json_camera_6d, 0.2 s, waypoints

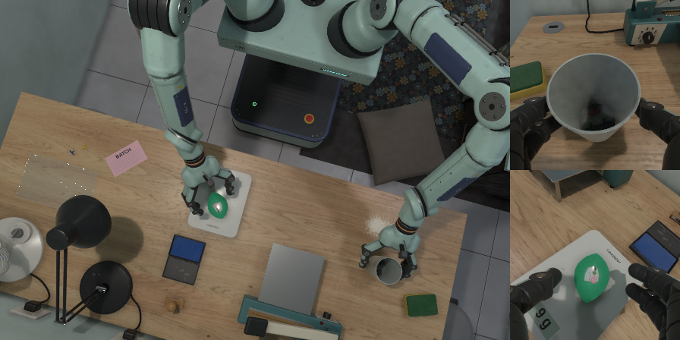R -131 90 1197, 20 66 72, -87 46 -18, 90, tips 0 -57 177, 15 55 178, -15 55 178. L 405 306 1203, -16 79 60, -98 -22 2, 93, tips 0 61 177, 15 -55 178, -15 -55 178. Camera 1292, 1 -13 -99
{"right": {"position": [-0.131, 0.090, 1.197], "rotation": [0.453, 0.591, -0.667, -0.869, 0.460, -0.182], "gripper": 0.090, "thumb": [0.000, -0.057, 0.177], "index": [0.015, 0.055, 0.178], "middle": [-0.015, 0.055, 0.178]}, "left": {"position": [0.405, 0.306, 1.203], "rotation": [-0.146, 0.578, -0.803, -0.976, -0.215, 0.022], "gripper": 0.093, "thumb": [0.000, 0.061, 0.177], "index": [0.015, -0.055, 0.178], "middle": [-0.015, -0.055, 0.178]}}

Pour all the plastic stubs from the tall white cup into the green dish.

{"right": {"position": [-0.151, 0.048, 1.171], "rotation": [0.424, 0.585, -0.691, -0.880, 0.445, -0.164], "gripper": 0.099, "thumb": [0.000, -0.062, 0.177], "index": [0.015, 0.061, 0.178], "middle": [-0.015, 0.060, 0.178]}, "left": {"position": [0.405, 0.306, 1.203], "rotation": [-0.146, 0.577, -0.804, -0.977, -0.214, 0.024], "gripper": 0.086, "thumb": [0.000, 0.054, 0.177], "index": [0.015, -0.051, 0.178], "middle": [-0.015, -0.051, 0.178]}}
